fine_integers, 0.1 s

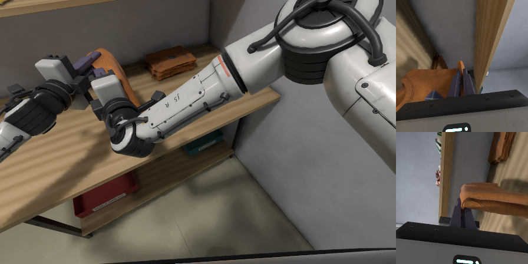R 552 231 1038, 86 50 -4, -3 -2 -100, 6. L 654 277 1033, 98 -18 -3, 4 2 100, 7. Base. Head -3 52. Camera 144 -4 1294, 62 -3 -78, -5 -100 0
55235,23116,103835,-14464,8350,-8001,615,65424,27696,103289,12955,11164,10397,722,0,0,0,-518,8999

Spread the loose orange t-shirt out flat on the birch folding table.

55364,23110,103753,-14482,8348,-8001,567,65588,27700,103222,12940,11173,10384,600,-16,1,-1,-514,9008
